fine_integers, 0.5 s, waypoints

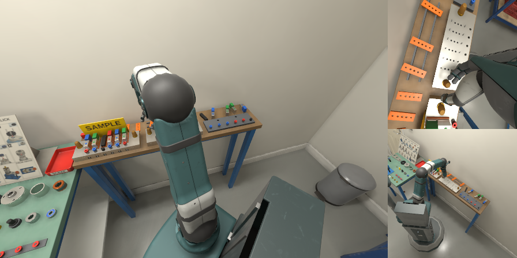R 515 -200 100, 55 25 -80, -72 -33 -60, 37, tips 15 21 124, 24 73 125, 7 73 125. Base. Head -53 44. Camera -10 107 600, 43 -57 -69, -80 -60 0
51492,-20011,9975,-21524,13827,-4686,3737,1458,2067,12447,2354,7315,12519,666,7294,12538,0,0,0,-9239,7677

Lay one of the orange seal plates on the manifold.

51466,-19999,10906,-21526,13827,-4679,3807,1517,1911,12495,2352,7561,12620,614,7089,12440,-2,0,-4,-9232,7674
